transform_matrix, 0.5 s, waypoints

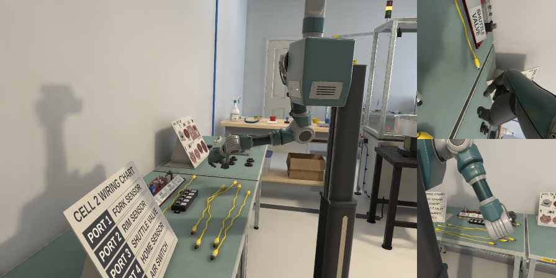R 326 -463 84, -25 -68 -69, 94 -34 -1, 12, tips 15 28 124, 15 66 125, 6 44 74, -10 40 66, -21 39 60. Base. Camera 459 1193 535, -5 -98 -18, -100 4 3
matrix: 0.230 0.940 -0.252 0.326 0.649 -0.341 -0.680 -0.463 -0.725 -0.007 -0.689 0.084; gripper: 0.012; thumb: 0.015 0.028 0.124; index: 0.015 0.066 0.125; middle: 0.006 0.044 0.074; ring: -0.010 0.040 0.066; little: -0.021 0.039 0.060
base: 0.000 0.000 0.000

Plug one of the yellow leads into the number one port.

matrix: 0.182 0.966 -0.185 0.445 0.682 -0.259 -0.684 -0.512 -0.708 -0.002 -0.706 0.051; gripper: 0.013; thumb: 0.015 0.027 0.124; middle: 0.006 0.044 0.075; ring: -0.011 0.040 0.066
